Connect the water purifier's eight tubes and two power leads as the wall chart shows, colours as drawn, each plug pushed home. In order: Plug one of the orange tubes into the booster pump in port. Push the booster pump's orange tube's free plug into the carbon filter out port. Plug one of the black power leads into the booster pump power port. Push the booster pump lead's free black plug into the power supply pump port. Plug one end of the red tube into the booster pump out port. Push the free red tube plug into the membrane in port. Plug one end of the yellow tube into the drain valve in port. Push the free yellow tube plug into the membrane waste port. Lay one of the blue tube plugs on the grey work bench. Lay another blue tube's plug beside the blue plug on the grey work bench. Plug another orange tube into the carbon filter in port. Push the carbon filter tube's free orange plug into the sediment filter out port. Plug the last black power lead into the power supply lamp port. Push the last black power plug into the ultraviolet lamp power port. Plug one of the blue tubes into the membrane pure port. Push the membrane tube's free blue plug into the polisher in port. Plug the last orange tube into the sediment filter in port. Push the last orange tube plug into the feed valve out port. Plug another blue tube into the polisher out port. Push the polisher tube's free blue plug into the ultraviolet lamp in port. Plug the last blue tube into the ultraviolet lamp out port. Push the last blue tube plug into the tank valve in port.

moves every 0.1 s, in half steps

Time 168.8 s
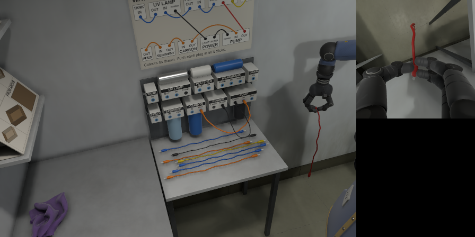C537 R669757574500600500402500521002t500485658i515507662m485512660e751640510

R499450498e498458504
R499454498e498460504
R499454498e498460504
R499456498e498460504
R499456498e498460504
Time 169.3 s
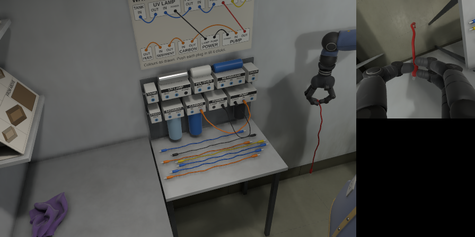C537 R669743574500600500402500521002t500485658i515507662m485512660e751629510

R499454498e498462504
R499458498e498464504
R499460498e498466504
R501464497e498468504
R501462497e498468504
